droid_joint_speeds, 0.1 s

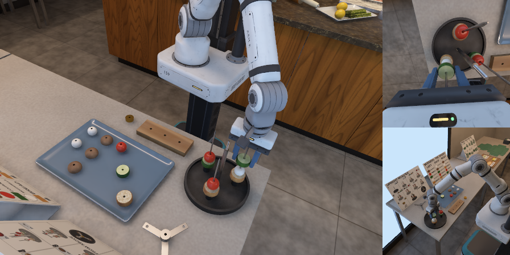R joints -50 37 96 0 46 44, 422 436 135, 0 0 -100, 11 -99 0, 42. Torso joints 522. Base. Camera 931 534 708, -63 -35 -70, -57 82 10

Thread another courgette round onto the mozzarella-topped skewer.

[0.00, 0.00, 0.00, 0.00, 0.00, 0.00, 0.51, 0.000, 0.000, 0.000, 0.00]
